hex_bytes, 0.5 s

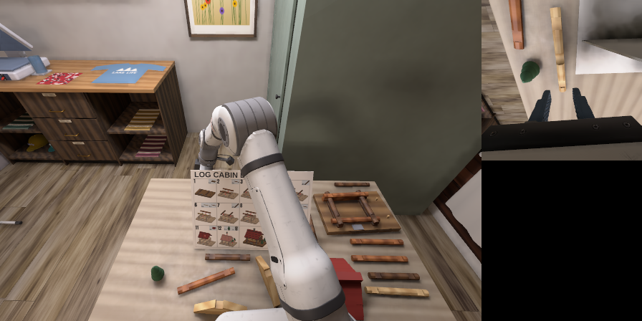R -152 678 626, -20 98 -1, 4 0 -100, 36. Base. Head -4 42. Camera 793, 0 66 75, 100 0 0

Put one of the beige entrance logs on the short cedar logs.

8967FCAE87F17F6810AC4800800800800800
